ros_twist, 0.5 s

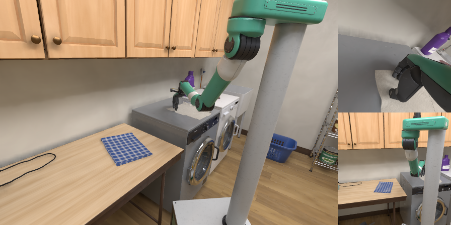R 185 -729 870, 2 0 -100, 0 -100 0, 39, tips 20 29 153, 29 88 154, 6 89 154. Camera 517 780 1393, -17 -92 -35, -99 15 8

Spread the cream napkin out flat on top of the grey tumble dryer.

twist: {linear: {x: 0.079, y: -0.001, z: -0.002}, angular: {x: 0.00, y: 0.00, z: 0.00}}
gripper: {position: 0.040}
thumb: {thumb_x: 0.000, thumb_y: 0.000, thumb_z: 0.000}
index: {index_x: 0.000, index_y: 0.000, index_z: 0.000}
middle: {middle_x: 0.000, middle_y: 0.000, middle_z: 0.000}
